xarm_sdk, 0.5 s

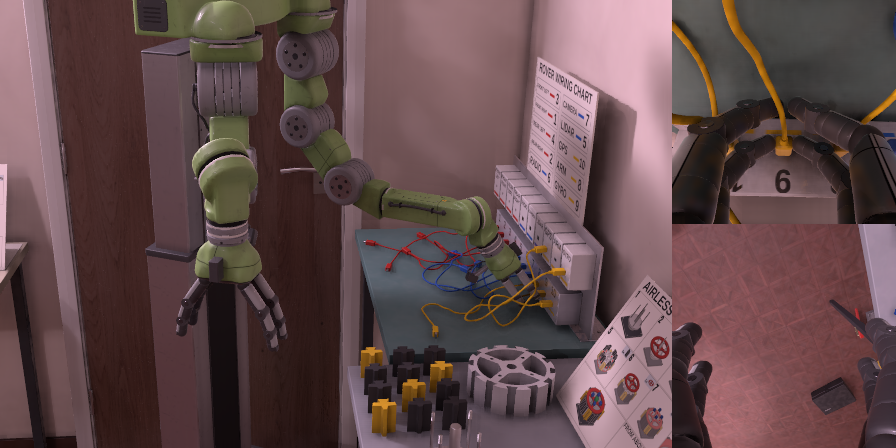R 297 -618 297, 0 0 -100, 100 7 0, 126, tips 18 -74 147, 18 74 147, -18 74 147, -18 -74 147. L 631 202 39, 53 25 -81, -43 90 0, 2, tips 19 10 146, 18 -8 145, -18 -14 146, -18 15 146. Base. Camera 847 -1629 918, -33 87 -37, 93 36 1
right.set_servo_cartesian([296.6, -617.6, 296.8, -179.9, -0.1, 94.0])
right.set_gripper_position(850)
right.move_thumb(18.4, -73.8, 146.7)
right.move_index(18.4, 73.7, 146.7)
right.move_middle(-18.4, 73.7, 146.7)
right.move_ring(-18.4, -73.7, 146.7)
left.set_servo_cartesian([631.4, 201.8, 39.4, -179.7, 36.0, -154.1])
left.set_gripper_position(14)
left.move_thumb(18.8, 10.0, 145.6)
left.move_index(18.4, -8.0, 145.2)
left.move_middle(-18.4, -14.2, 146.2)
left.move_ring(-18.4, 15.2, 146.2)
base.move(0.0, 0.0, 0.0)

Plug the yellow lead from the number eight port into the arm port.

right.set_servo_cartesian([296.8, -617.5, 296.8, -180.0, -0.1, 94.0])
left.set_servo_cartesian([630.5, 201.4, 39.5, -179.9, 36.0, -154.2])
left.set_gripper_position(132)
left.move_thumb(18.9, 16.9, 146.7)
left.move_index(18.4, -17.7, 146.9)
left.move_middle(-18.4, -20.5, 146.4)
left.move_ring(-18.4, 18.4, 147.0)
base.move(-0.1, 0.0, 0.0)
